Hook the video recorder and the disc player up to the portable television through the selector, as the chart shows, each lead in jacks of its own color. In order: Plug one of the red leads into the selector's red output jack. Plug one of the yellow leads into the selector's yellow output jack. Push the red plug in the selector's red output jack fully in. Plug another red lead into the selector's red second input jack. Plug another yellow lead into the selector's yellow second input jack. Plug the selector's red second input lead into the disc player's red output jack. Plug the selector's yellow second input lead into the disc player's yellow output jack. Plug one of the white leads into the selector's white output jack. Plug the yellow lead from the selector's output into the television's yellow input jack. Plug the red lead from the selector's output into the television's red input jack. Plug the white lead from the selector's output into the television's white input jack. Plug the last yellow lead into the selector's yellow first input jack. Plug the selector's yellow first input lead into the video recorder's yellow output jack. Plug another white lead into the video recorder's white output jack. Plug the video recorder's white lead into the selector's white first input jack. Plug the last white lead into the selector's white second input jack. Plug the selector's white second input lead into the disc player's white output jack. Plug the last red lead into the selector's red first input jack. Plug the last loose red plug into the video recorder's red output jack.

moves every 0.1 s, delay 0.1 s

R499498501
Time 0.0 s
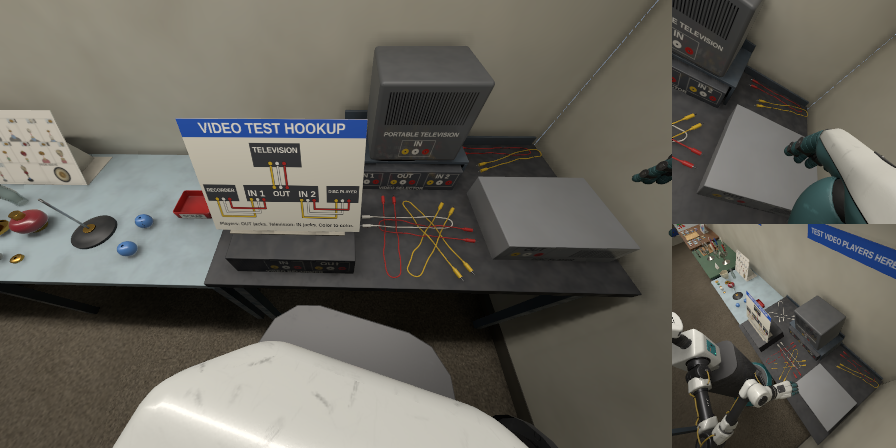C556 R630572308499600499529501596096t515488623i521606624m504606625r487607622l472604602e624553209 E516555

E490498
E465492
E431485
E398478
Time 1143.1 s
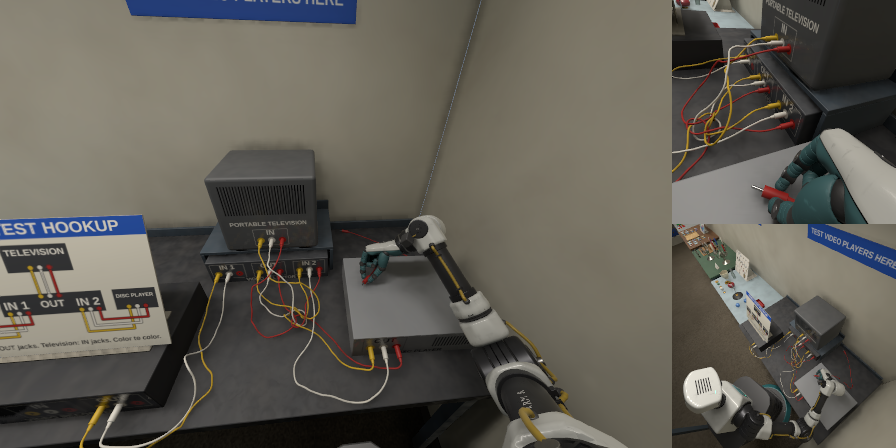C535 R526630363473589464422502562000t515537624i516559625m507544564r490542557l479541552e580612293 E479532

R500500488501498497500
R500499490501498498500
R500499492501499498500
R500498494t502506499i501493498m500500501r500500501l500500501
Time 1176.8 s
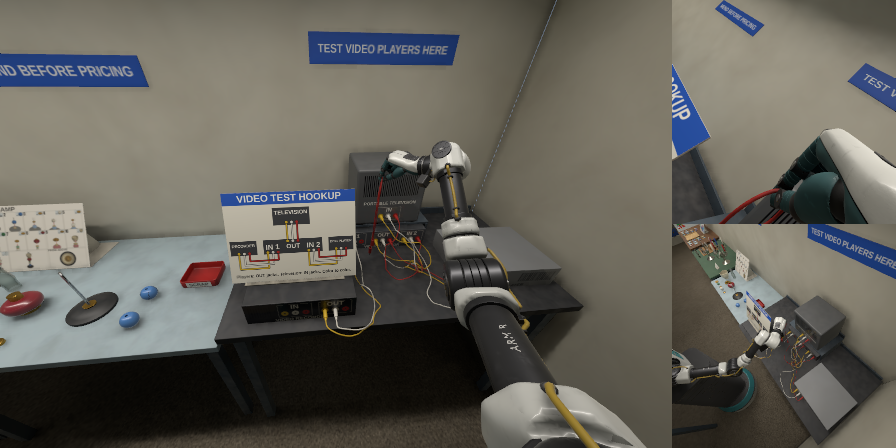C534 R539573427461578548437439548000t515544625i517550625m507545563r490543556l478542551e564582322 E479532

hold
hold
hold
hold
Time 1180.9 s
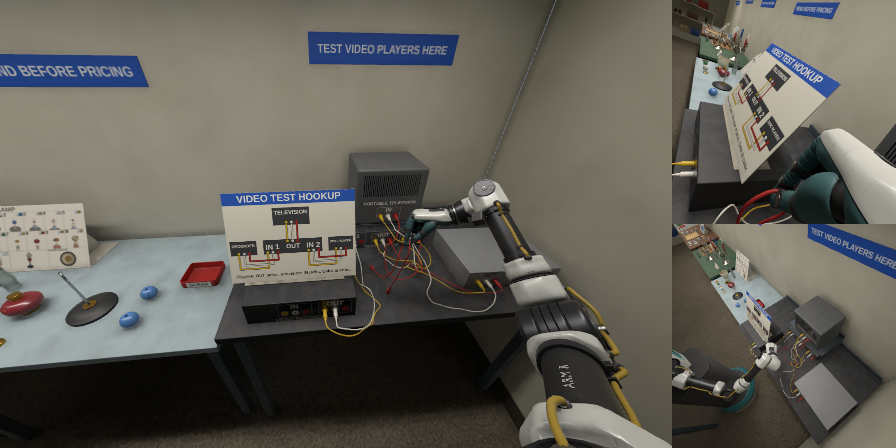C534 R555606383459591489417468546000t515544625i517550625m507545563r490543556l478542551e593590301 E479532

R503508485495496498500
R502505488496497499500
R501503491497498499500
R500500494
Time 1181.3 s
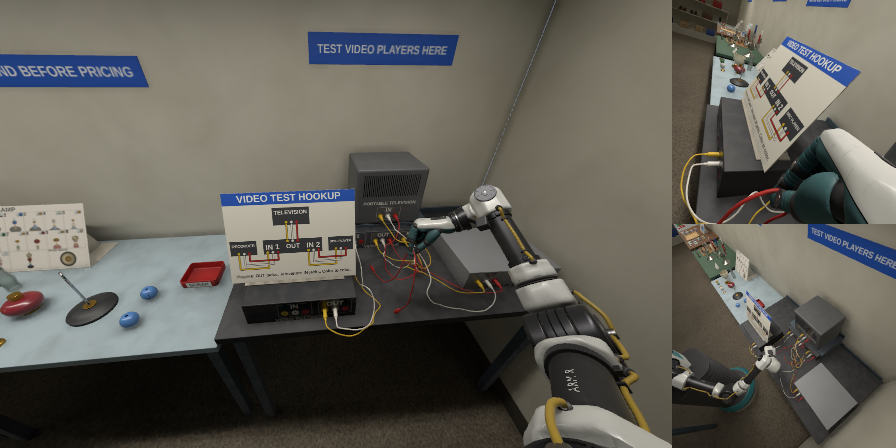C534 R557610377462591481414474544000t515544625i517550625m507545563r490543556l478542551e595590300 E479532

hold
hold
hold
hold
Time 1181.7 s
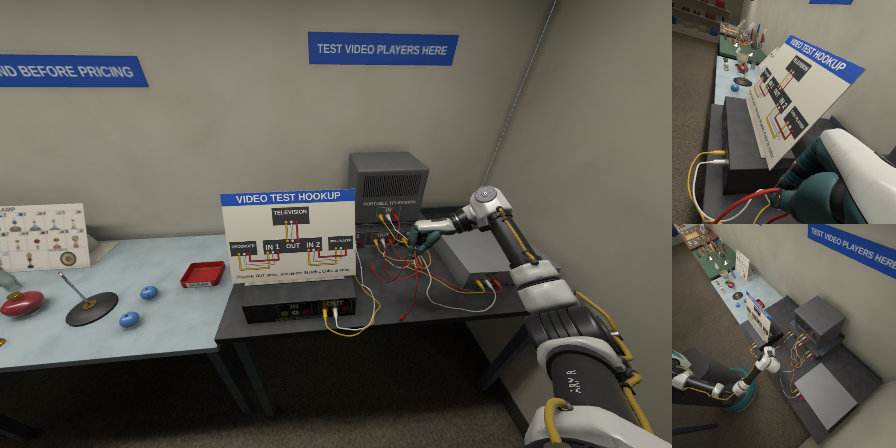C534 R557611375463591479414475544000t515544625i517550625m507545563r490543556l478542551e595590299 E479532

hold
R500496500501501500500
R499493502502503499500
R499489503503504499500
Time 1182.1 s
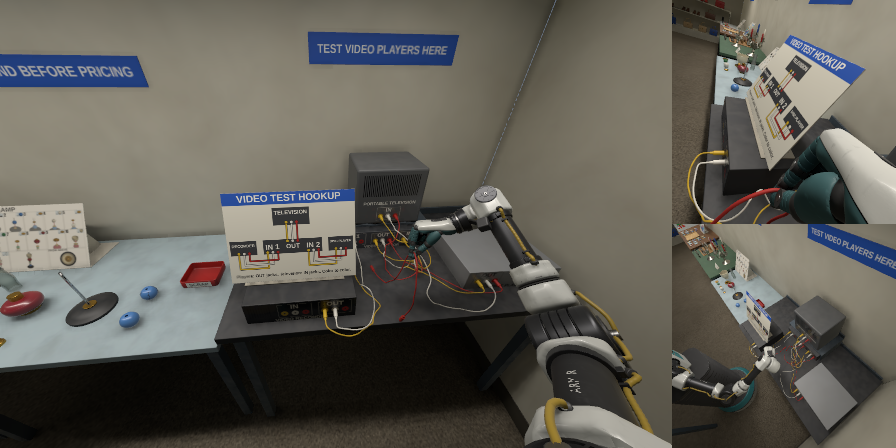C534 R557610376463591480414475544000t515544625i517550625m507545563r490543556l478542551e596589299 E479532

R498487504504505499500
R498485506505506499500
R498485508505507499500
R498486510504507499500
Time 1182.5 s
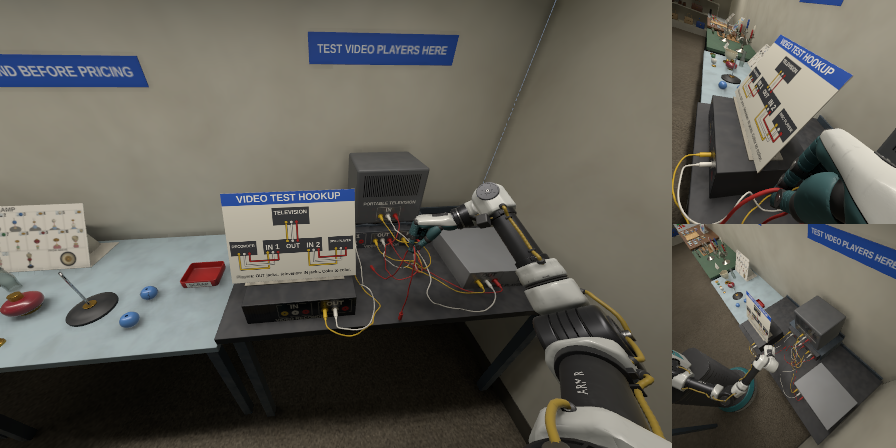C534 R556606378463592486417474548000t515544625i517550625m507545563r490543556l478542551e598588298 E479532

R499488511504507498500
R498490513503507497500
R498492514503508497500
R497493514502507497500
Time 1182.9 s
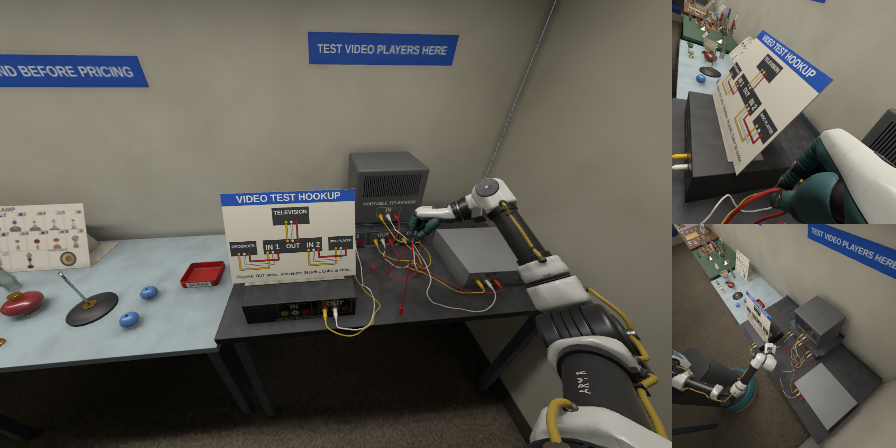C534 R556602384465594495421474556000t515544625i517550625m507545563r490543556l478542551e597588299 E479532

R498494514502507497500
R498495514502507496500
R498498515502508496500
R498501515501508496500
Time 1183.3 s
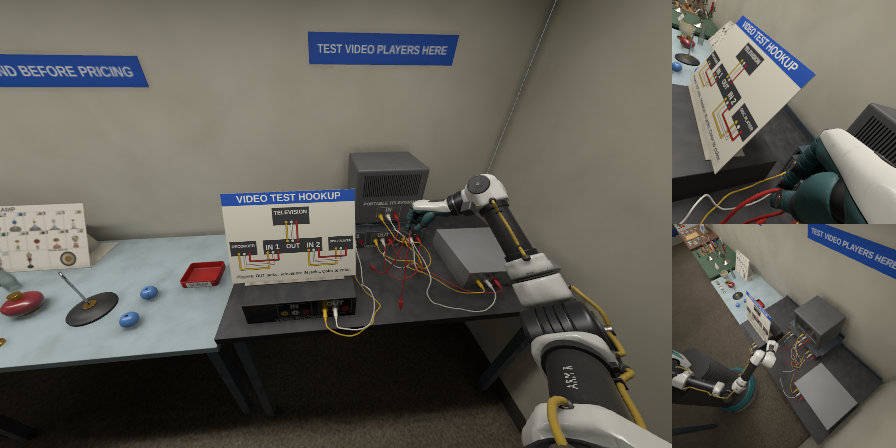C534 R556601390468595500426475562000t515544625i517550625m507545563r490543556l478542551e593589302 E479532

R498504514500507496500
R498507512499506496500
R499509509499505496500
R500512503499504497500
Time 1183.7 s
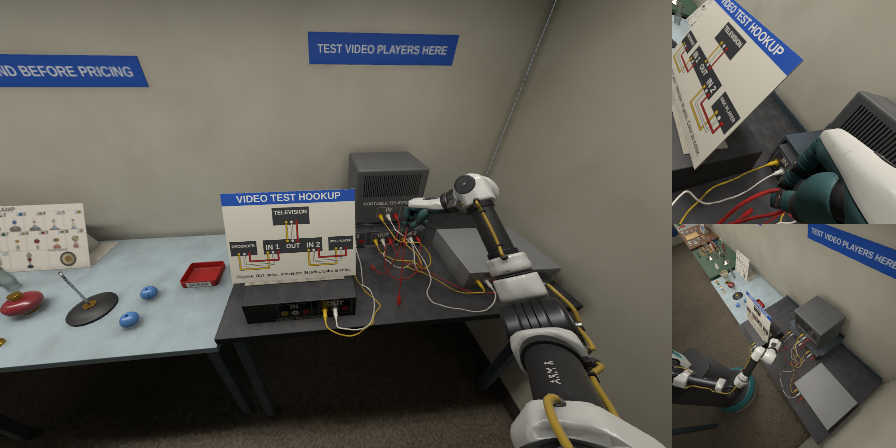C534 R556603396474596503431479569000t515544625i517550625m507545563r490543556l478542551e587592306 E479532

R501512497499502497500
R502513494
R502513493499500499500
R502514492498500500500
